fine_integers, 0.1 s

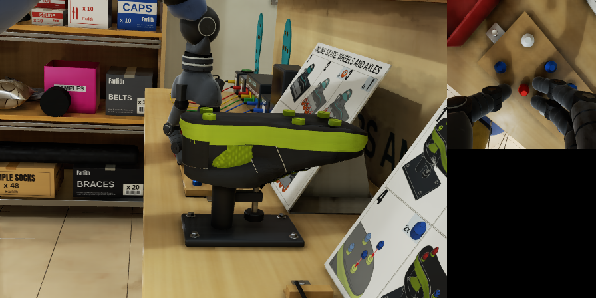R 575 150 36, 0 0 -100, 68 -73 0, 29, tips 0 -27 177, 15 25 178, -15 25 178. Base. Camera 473 -968 359, 14 96 -26, 99 -13 7
57455,14978,3636,-29203,-11491,27,2935,0,-2661,17666,1517,2516,17775,-1517,2531,17774,0,0,0

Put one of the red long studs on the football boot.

57457,14975,3629,-29208,-11495,24,2074,0,-2196,17677,1517,2130,17773,-1517,2145,17772,2,1,-2
